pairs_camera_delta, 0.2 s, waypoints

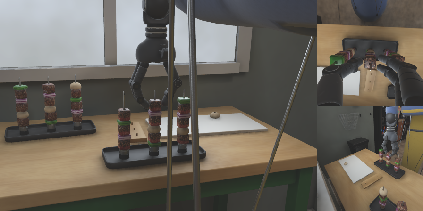R -10 -15 976, -2 97 26, -96 6 -28, 40, tips 0 -32 177, 15 31 178, -15 31 179. Camera 414, 2 -97 -26

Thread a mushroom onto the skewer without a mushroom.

position x=-3 y=-22 z=+9 rotation rx=+0.1 ry=+0.0 rz=+0.0 grip=+1 thumb thumb_x=+0 thumb_y=+1 thumb_z=+0 index index_x=+0 index_y=+0 index_z=+0 middle middle_x=+0 middle_y=-1 middle_z=+0
